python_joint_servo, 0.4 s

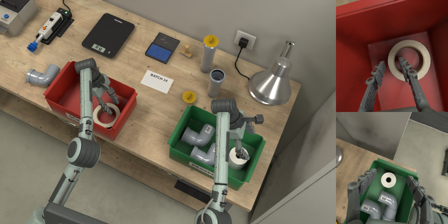R joints 129 13 -125 43 -78 108 -86, 681 -283 192, 9 -49 -86, -98 -17 0, 88. L joints 126 -10 131 61 58 94 55, 653 273 34, 0 -32 -95, -100 0 0, 42. Torso joints 243. Camera 120 -221 1376, 41 18 -89, 45 -89 2
right.servo_j([2.256, 0.222, -2.177, 0.743, -1.369, 1.889, -1.495])
right.gripper.move(0.088)
left.servo_j([2.195, -0.176, 2.287, 1.067, 1.015, 1.637, 0.958])
left.gripper.move(0.042)
torso.move(0.243)

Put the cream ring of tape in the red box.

right.servo_j([2.256, 0.223, -2.177, 0.744, -1.368, 1.889, -1.494])
left.servo_j([2.245, -0.144, 2.247, 0.927, 1.001, 1.769, 1.042])
